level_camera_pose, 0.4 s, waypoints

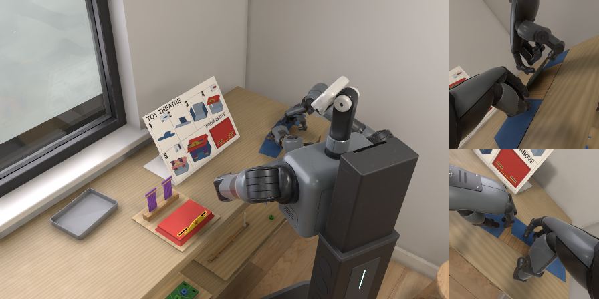R 311 1146 1635, 8 100 -4, -87 9 48, 29, tips 17 16 108, 27 77 110, 6 44 75, -13 40 67. L 241 1173 1584, -13 86 49, 23 51 -83, 7, tips 17 -36 123, 25 -59 125, 6 -59 125, -13 -40 67. Base. Camera 1196, 0 61 79, 100 0 0
R578786659508600496413509548029t500500500i500500500m500500500r500500500 L560793646487586549523551417007t500500500i500500500m500500500r500500500 B500500500

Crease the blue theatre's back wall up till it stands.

R581795658509600495413510548029 L560796646487587548524550416031t498524503m500500501
